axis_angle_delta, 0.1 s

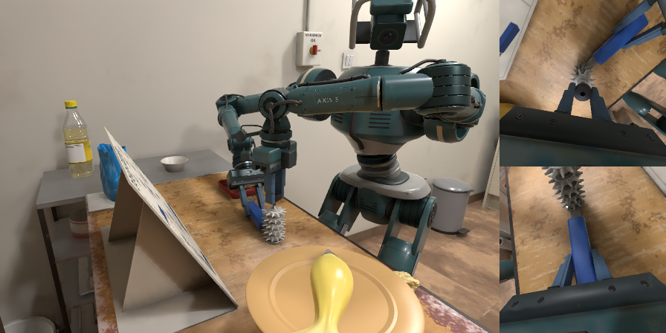R 440 -111 17, 26 59 -77, 92 -40 0, 34. L 493 11 118, 0 1 -100, -99 -17 0, 28. Base. Camera 992 469 414, -64 -70 -32, -74 68 0

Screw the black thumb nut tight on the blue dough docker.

right gripper: 0.0
left position: 0.0 -0.1 -0.1; rotation: -0.39 -0.72 0.58 0.9; gripper: 0.0
